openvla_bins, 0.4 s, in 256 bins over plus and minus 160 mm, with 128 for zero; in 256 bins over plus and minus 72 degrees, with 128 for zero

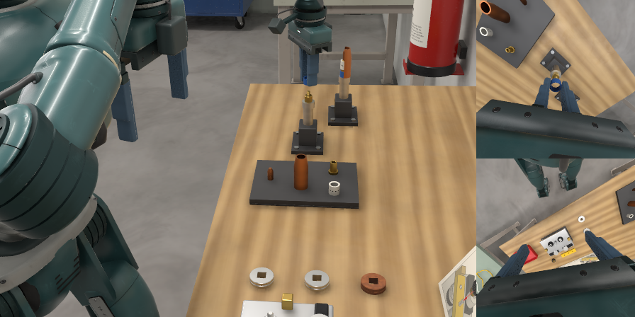R -100 -61 746, 4 86 51, 41 -48 77, 110. L 150 -173 1321, 4 86 51, -36 -46 81, 21. Base. Camera 695, -4 -86 -51

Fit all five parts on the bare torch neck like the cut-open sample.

128 128 128 128 128 128 255 129 135 132 128 128 128 36 128 128 128
